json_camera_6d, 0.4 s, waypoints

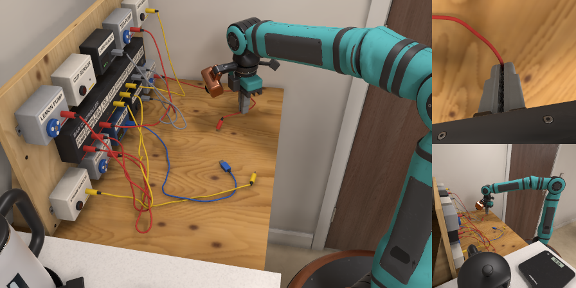R 81 -105 1176, 1 76 65, 46 57 -68, 3. Camera 738, -1 -76 -65
{"arm": {"position": [0.081, -0.105, 1.176], "rotation": [0.886, -0.306, 0.349, 0.464, 0.569, -0.679], "gripper": 0.003}}

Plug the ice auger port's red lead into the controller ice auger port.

{"arm": {"position": [0.099, -0.091, 1.201], "rotation": [0.886, -0.307, 0.347, 0.463, 0.570, -0.678], "gripper": 0.000}}
